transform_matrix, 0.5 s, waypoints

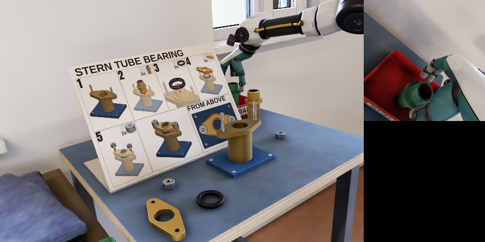R 412 -729 100, -1 0 -100, 76 -65 0, 59, tips 15 10 125, 24 84 126, 7 84 125, -10 41 66, -21 40 59. Base. Camera 340 350 383, 22 -91 -34, -98 -20 -9
matrix: 0.646 0.763 -0.006 0.412 0.763 -0.646 -0.004 -0.729 -0.007 -0.003 -1.000 0.100; gripper: 0.059; thumb: 0.015 0.010 0.125; index: 0.024 0.084 0.126; middle: 0.007 0.084 0.125; ring: -0.010 0.041 0.066; little: -0.021 0.040 0.059
base: 0.000 0.000 0.000

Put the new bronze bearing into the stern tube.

matrix: 0.648 0.762 -0.006 0.413 0.762 -0.648 -0.002 -0.728 -0.006 -0.003 -1.000 0.110; gripper: 0.060; index: 0.023 0.084 0.126; ring: -0.010 0.040 0.066; little: -0.021 0.039 0.059
base: 0.000 0.000 0.001
